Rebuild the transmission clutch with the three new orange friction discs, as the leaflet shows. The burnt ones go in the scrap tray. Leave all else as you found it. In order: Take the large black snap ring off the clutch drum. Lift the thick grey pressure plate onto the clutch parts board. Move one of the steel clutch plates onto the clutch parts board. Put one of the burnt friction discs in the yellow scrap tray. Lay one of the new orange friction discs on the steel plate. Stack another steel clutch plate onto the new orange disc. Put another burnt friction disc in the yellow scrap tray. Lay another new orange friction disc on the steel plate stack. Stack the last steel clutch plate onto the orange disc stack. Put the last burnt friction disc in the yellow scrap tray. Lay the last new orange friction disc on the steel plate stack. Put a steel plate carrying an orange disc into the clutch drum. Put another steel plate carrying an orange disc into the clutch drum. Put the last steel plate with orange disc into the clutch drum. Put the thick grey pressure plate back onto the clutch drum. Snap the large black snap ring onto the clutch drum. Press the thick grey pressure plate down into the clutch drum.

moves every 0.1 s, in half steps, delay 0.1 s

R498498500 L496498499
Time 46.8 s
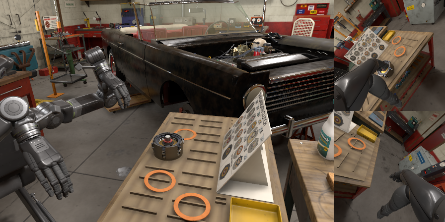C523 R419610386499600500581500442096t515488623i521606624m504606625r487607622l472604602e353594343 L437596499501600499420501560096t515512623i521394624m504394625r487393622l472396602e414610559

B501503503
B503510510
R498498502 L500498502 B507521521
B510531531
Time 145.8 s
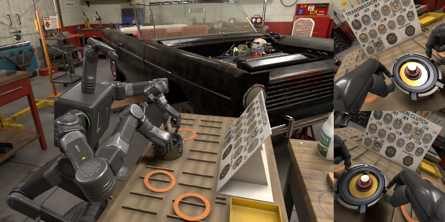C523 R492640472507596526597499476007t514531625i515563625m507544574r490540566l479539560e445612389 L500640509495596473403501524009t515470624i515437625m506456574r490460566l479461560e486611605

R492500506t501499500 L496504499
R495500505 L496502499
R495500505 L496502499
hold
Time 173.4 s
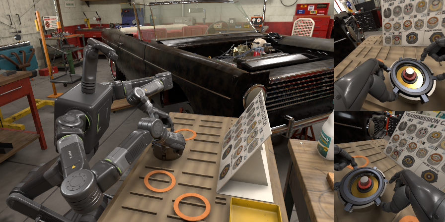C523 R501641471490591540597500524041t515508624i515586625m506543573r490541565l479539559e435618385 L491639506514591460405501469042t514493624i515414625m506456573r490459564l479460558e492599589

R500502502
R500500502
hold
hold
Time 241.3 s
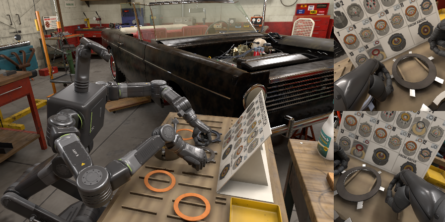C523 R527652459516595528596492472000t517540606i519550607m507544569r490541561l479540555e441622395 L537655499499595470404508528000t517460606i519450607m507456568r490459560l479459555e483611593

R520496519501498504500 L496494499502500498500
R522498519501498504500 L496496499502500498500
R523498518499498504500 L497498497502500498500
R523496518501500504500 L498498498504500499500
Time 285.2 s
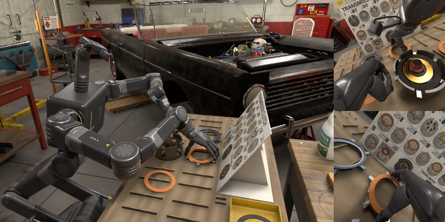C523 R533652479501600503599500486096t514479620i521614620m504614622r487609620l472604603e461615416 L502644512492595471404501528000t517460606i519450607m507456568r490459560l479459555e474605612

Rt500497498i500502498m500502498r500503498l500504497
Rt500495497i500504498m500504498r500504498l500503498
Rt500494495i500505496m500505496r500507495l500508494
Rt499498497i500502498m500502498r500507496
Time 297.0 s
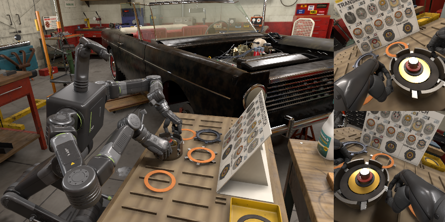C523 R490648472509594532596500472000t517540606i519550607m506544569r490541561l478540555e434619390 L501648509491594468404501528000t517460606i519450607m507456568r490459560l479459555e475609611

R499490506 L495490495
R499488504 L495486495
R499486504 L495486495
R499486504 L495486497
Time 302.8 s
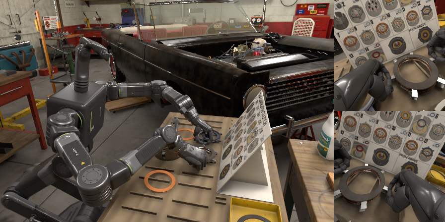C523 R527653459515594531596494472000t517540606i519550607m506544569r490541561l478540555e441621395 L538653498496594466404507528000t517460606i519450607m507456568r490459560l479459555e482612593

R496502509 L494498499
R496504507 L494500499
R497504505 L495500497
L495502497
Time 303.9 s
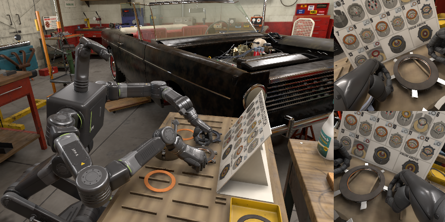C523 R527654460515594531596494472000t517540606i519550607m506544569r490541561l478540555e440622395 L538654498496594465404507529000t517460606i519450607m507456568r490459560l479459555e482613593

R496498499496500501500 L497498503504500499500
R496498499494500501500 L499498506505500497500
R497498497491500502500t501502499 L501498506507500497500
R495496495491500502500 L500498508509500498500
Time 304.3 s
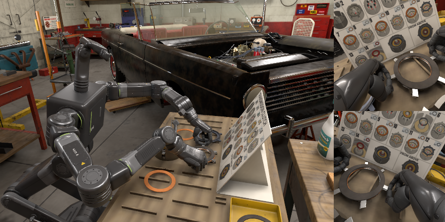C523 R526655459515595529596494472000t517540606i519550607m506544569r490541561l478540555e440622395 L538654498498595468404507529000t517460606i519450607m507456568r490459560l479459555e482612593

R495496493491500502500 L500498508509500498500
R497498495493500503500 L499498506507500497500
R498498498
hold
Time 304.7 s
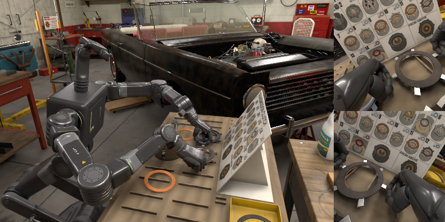C523 R526655458513596523596494473000t517540606i519550607m506544569r490541561l478540555e441621395 L538654500499596473405507529000t517460606i519450607m507456568r490459560l479459555e483611592

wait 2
R500490502 L500490502
R500484502 L500484502
R498474502 L498474502
R497468503 L493468503
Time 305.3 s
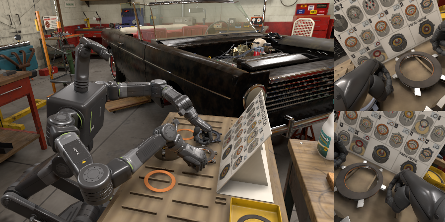C523 R526653458513596523596494473000t517540606i519550607m506544569r490541561l478540555e442620395 L538653500499596474405507529000t517460606i519450607m507456568r490459560l479459555e483610592

R500462508498498502500 L484464509
R505460515495496503500 L470468516500500502500
R509464525493496505500 L450474521497500505500e490484533
R513468532492494506500 L435482526496500507500
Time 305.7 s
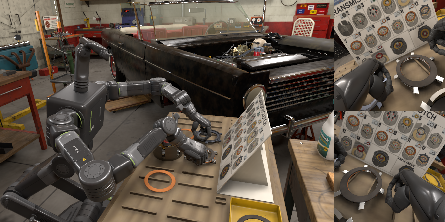C523 R526647459511597522596495474000t517540606i519550607m506544569r490541561l478540555e444617397 L535647501499596473405507529000t517460606i519450607m507456568r490459560l479459555e482608594

R514472536492492508500 L425486532498500508500
R514472538490492508500 L423484534499500506500
R513472542488492508500 L421488531499500506500
R514474546484492507500 L426494528497500505500e480496541
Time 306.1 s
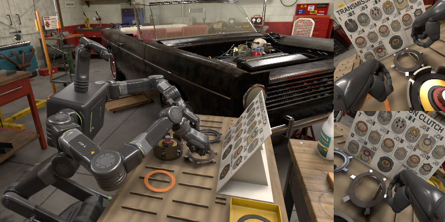C523 R529641465505598517598498479000t517540606i519550607m506544569r490541561l478540555e452613403 L521644507495596472404503529000t517460606i519450607m507456568r490459560l479459555e479606604

R517478553481492504500 L429502525
R514484555479492503500 L436508518500500502500
R512488546481494502500 L450510511
R507492530485496501500 L466506505
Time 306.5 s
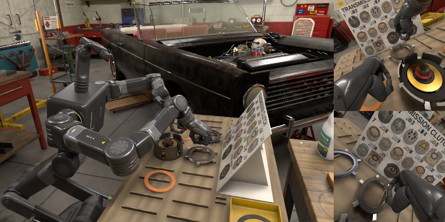C523 R532637475501600504599500485000t517540606i519550607m506544569r490541561l478540555e461608414 L507644512493595470404502528000t517460606i519450607m507456568r490459560l479459555e475606611

R503496515 L483502502
hold
L498498500
R498498498
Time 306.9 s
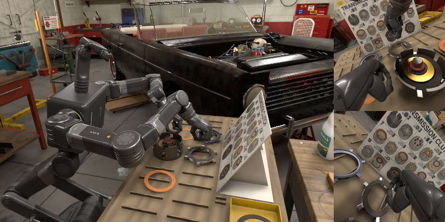C523 R534637479500600498599500486000t517540606i519550607m506544569r490541561l479540555e464606420 L502645513493595470404501528000t517460606i519450607m507456568r490459560l479459555e474606612

hold
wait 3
R498498498
hold
hold
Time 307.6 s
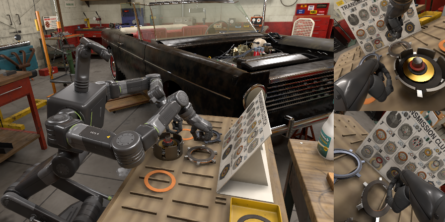C523 R534637479500600498599499486000t517540606i519550607m506544569r490541561l479540555e464606419 L502645513492595470404501528000t517460606i519450607m507456568r490459560l479459555e474606612

hold
Rt501501501i500502502
Rt500489511i498515508m500502512r500499505l501500501
Rt497459518i496544512m498523538r499505530l502498516
Rt497435504i501566501m498563543r495540552l498514542
Rt497440488i504560490m498576525r493581539l492555545
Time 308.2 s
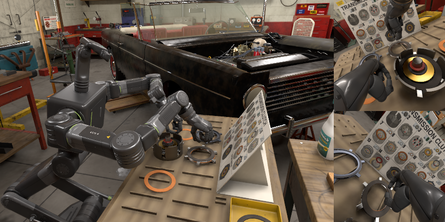C523 R534637479500600498599499486018t517525619i517569617m506547586r491539571l480538559e464606419 L502645513492595470404501528000t517460606i519450607m507456568r490459560l479459555e474606612

Rt499466485i504533489r498576514l488582514
Rt500486489i502513493m500524495r502549491l493564489
Rm500513495r503518492l499528483
Rr502508495l501508492
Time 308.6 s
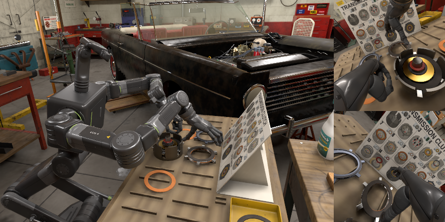C523 R534637479500600498599499486096t514467609i520627609m504620612r485618612l470607600e464606419 L502645513492595470404501528000t517460606i519450607m507456568r490459560l479459555e474606612

Rt500504504i501494505m500498503r501496504l502499501
R498500502t500510509i500489509r500495504
R498502502t500509507i500495504r500495504
R496506501t500503502i500495504m500496504r500495504
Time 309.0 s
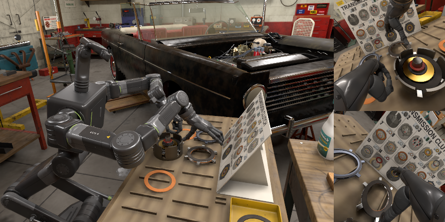C523 R534637479500600498599499486096t515469611i521624612m504625613r488625609l471618592e464606419 L502645513492595470404501528000t517460606i519450607m507456568r490459560l479459555e474606612

R496508499m500496504
R498512500t500500499
R498514500t500502501
R496520499t501500500i500499501m500499501
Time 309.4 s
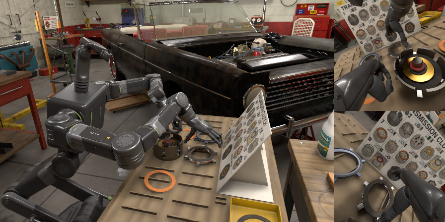C523 R534639479500600498599499486096t515473614i521619616m504620617r488620613l472617593e464607419 L502645513492595470404501528000t517460606i519450607m507456568r490459560l479459555e474606612

R497522497t501501501i500498501m500499501
R496524499i500500499m501500500
R498522502i500501499
R495522503m500500499
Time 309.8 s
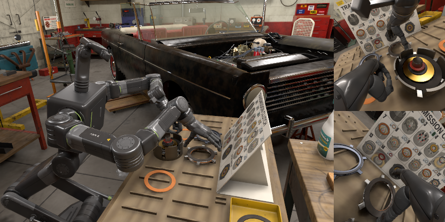C523 R533644479500600498599499486096t515474615i521617617m504619618r488620613l472617593e463609418 L502645513492595470404501528000t517460606i519450607m507456568r490459560l479459555e474606612

R496520501
R496516501
R496514501
R496512501
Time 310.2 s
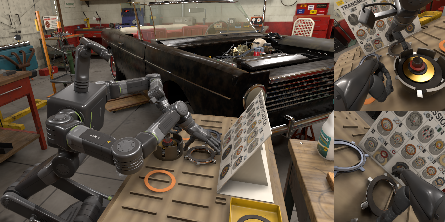C523 R533648479500600498599499486096t515475615i521619616m504619617r488620613l472617593e463612418 L502645513492595470404501528000t517460606i519450607m507456568r490459560l479459555e474606612

R496510499
R498508500
R498504500
hold
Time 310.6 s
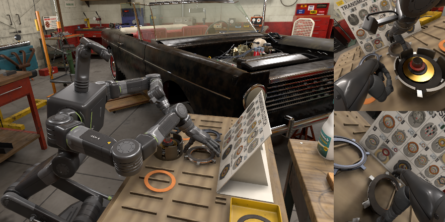C523 R533651479500600498599499486096t515475615i521619616m504619617r488620613l472617593e463613418 L502645513492595470404501528000t517460606i519450607m507456568r490459560l479459555e474606612

hold
Rt500502501i500497502m500498502r500497502l500497503
Rt500508505i500492505m500493505r500491506l500492507
Rt500509505i500494504m500497502r500494504l500495504
Rt500502501i500500499m500501499r500496503l500497502
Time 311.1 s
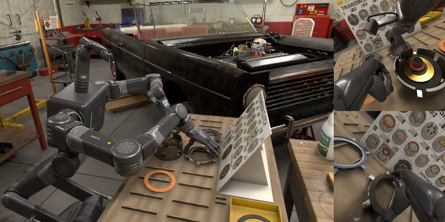C523 R532651479500600498599499486096t515477617i521616618m504617619r488617616l472613596e463613418 L502645513492595470404501528000t517460606i519450607m507456568r490459560l479459555e474606612

Ri500502498m500502498
Rt500501500i500499500m500499500r500498501l500498501
Ri500499501m500499501
hold
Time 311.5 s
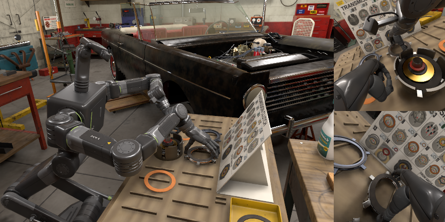C523 R533651479500600498599499486096t515480619i521614618m504616619r488612619l472609599e463613418 L502645513492595470404501528000t517460606i519450607m507456568r490459560l479459555e474606612

Rt500502501i500499501m500499501r500499501l500499501
Rr500498501
Ri500498501
Rt501503501m500498501l500499501
Ri500498501
R498496500t500502501
R498494500
R498490500
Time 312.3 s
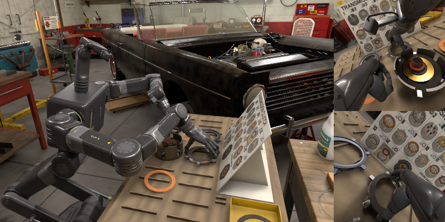C523 R532651479500600498599499486096t515481619i521614619m504615620r488610620l472607601e463613418 L502645513492595470404501528000t517460606i519450607m507456568r490459560l479459555e474606612

R498488500t500503501i500498501r500498501l500499501
R498488500
R498490500
R498492500
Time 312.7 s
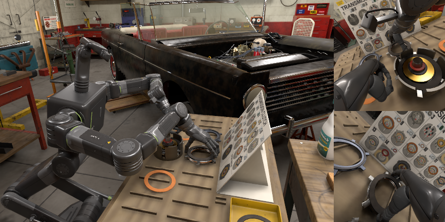C523 R532649479500600498599499486096t515482620i521614620m504615621r488609621l472606601e463612418 L502645513492595470404501528000t517460606i519450607m507456568r490459560l479459555e474606612

hold
R498496502
hold
R498496500t498502501i500497501m500498501
hold
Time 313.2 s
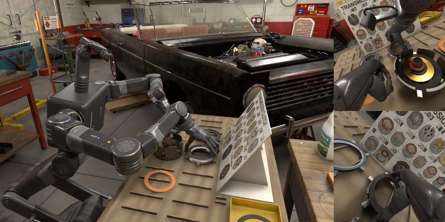C523 R532649479500600498599499486096t515482620i521614620m504615621r488609621l472606601e463612418 L502645513492595470404501528000t517460606i519450607m507456568r490459560l479459555e474606612

hold
R497498495
R496498489
R493496478500502500500t501504501i500499501
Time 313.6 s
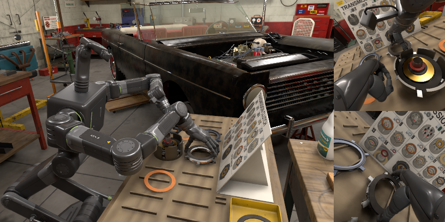C523 R532649479500600498599499486096t514481620i521612620m504614621r488609621l472606601e463612418 L502645513492595470404501528000t517460606i519450607m507456568r490459560l479459555e474606612

R491496469
R489494458500504500500
R488494452500504500500t500503501i500497501m500498501
R485496447500506500500l500501499
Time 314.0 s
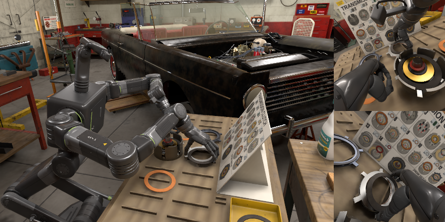C523 R531648472500600498599499484096t515484620i521612621m504613622r488608621l472606601e460612413 L502645513492595470404501528000t517460606i519450607m507456568r490459560l479459555e474606612

R500498502500500500500t500500501i500498501m500498501r500501500
Rt500499500i500501500m500499500
Rt500502500i500499500m500499500
R498498500t500503501m500499501
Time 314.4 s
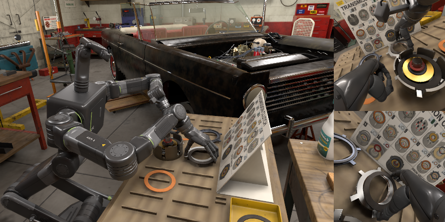C523 R531648471500600498599499484096t515484621i521610622m504611622r488609621l472604603e459612412 L502645513492595470404501528000t517460606i519450607m507456568r490459560l479459555e474606612

Ri500499501
hold
Rt500498499i500502499r500498501l499500500
R498496502t500503502i500496502m500494502r500492501l500494503
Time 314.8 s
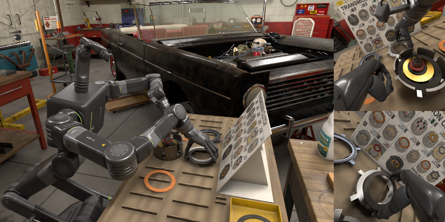C523 R531648471500600498599499484096t515487622i521609622m504610623r488609621l472603603e459611412 L502645513492595470404501528000t517460606i519450607m507456568r490459560l479459555e474606612

R498492502t500508502i500491503m500488502r500487500l500490505
R498488498t500510502i500489503m500488501r500489500l500489505
R497488493t500508501i500491501m500489500r500489500l500495502
R495490485t500509500i500491500m500489500r500488500l500495501
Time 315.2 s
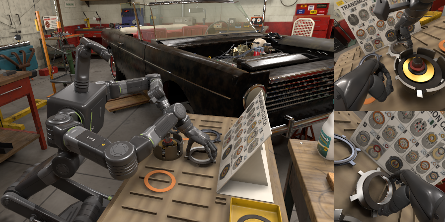C523 R531647470500600498599499484089t515495624i521599625m504598625r488596622l472591609e459611412 L502645513492595470404501528000t517460606i519450607m507456568r490459560l479459555e474606612

R493492478t500512500i500488500m500488500r500495500l500496500
R490494471502502500500t500505501i500497501m500499501r500499500l500501500
R491498469t501518500i500490501m500495500r500498500l500499500
R491498469502500500500t500503500i500496500m500497500l500499500
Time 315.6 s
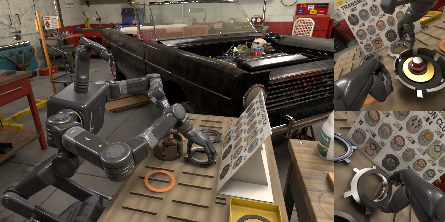C523 R529646466500600499599500483069t515505625i521590626m504589626r488588622l472589609e457611409 L502645513492595470404501528000t517460606i519450607m507456568r490459560l479459555e474606612

R493498470502500500500t500501499i500498499
R492498472i500500499
R491502475i500499500
R493504478
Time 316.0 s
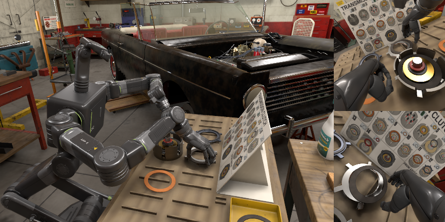C523 R528646460500600500599500483061t515510624i521585625m504585625r488585622l473584611e453611404 L502645513492595470404501528000t517460606i519450607m507456568r490459560l479459555e474606612

R494506482
R494510488
R497512495
R498510500
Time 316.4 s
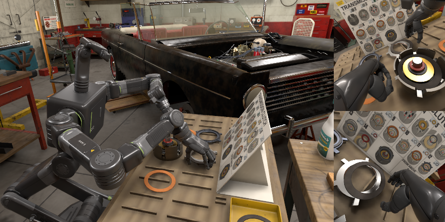C523 R527648457500600500599500483060t515509624i521584626m504585625r488585622l473584611e450612402 L502645513492595470404501528000t517460606i519450607m507456568r490459560l479459555e474606612

R498506502
R498504502
hold
hold
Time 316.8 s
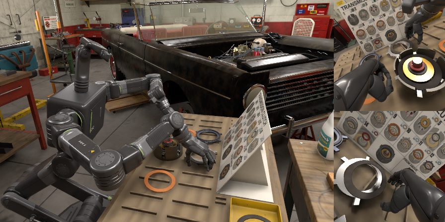C523 R527650457500600499599500483060t515509624i521584626m504585625r488585622l473584611e450613402 L502645513492595470404501528000t517460606i519450607m507456568r490459560l479459555e474606612

hold
hold
hold
R498496502
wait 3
R499496504
R498496508
R500498510
R501500513
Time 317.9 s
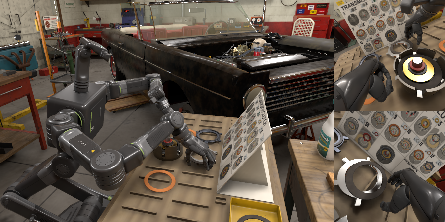C523 R527650458500600500599500483060t515509624i521584626m504585625r488585622l473584611e451613402 L502645513492595471404501528000t517460606i519450607m507456568r490459560l479459555e474606612

R503498515
R503498515
R503498515
R501498515
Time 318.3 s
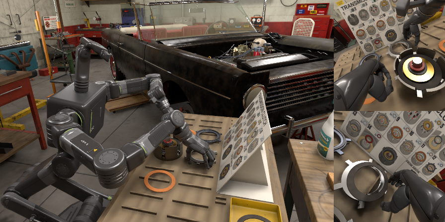C523 R528650460500600500599500483060t515509624i521584626m504585625r488585622l473584611e452613404 L502645513492595471404501528000t517460606i519450607m507456568r490459560l479459555e474606612

R501498515
R502496511
R500496510
R498496508
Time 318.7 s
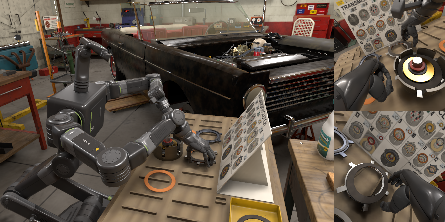C523 R529650463500600499599500483060t515509624i521584626m504585625r488585622l473584611e454613406 L502645513492595470404501528000t517460606i519450607m507456568r490459560l479459555e474606612

R499498506
hold
hold
R498496502
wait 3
